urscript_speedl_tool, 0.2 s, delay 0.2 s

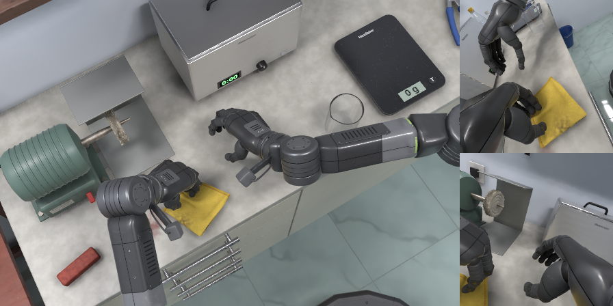R -57 1040 409, -45 89 5, -45 -28 85, 46, tips 15 16 124, 21 77 126, 4 78 125, -12 78 122, -27 80 110. L -142 1085 303, -2 100 -7, -67 -6 -74, 23, tips 15 -29 124, 21 -67 125, 4 -67 124, -13 -62 122, -27 -64 109. Camera 1103, -4 94 35, 100 4 0

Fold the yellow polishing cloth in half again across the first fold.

speedl(in_tool([-0.031, -0.011, -0.035, 0.06, -0.12, -0.01]), a=5) # right
rq_move(133) # right
set_thumb([0.000, 0.000, 0.000]) # right
set_index([0.000, 0.000, 0.000]) # right
set_middle([0.000, 0.000, 0.000]) # right
set_ring([0.000, 0.000, 0.000]) # right
set_little([0.000, 0.000, 0.000]) # right
speedl(in_tool([-0.003, -0.004, -0.011, -0.54, -0.03, -0.02]), a=5) # left
rq_move(184) # left
set_thumb([0.000, 0.019, 0.000]) # left
set_index([0.000, -0.007, 0.004]) # left
set_middle([0.000, -0.009, 0.001]) # left
set_ring([0.000, -0.035, 0.000]) # left
set_little([-0.002, -0.031, 0.000]) # left
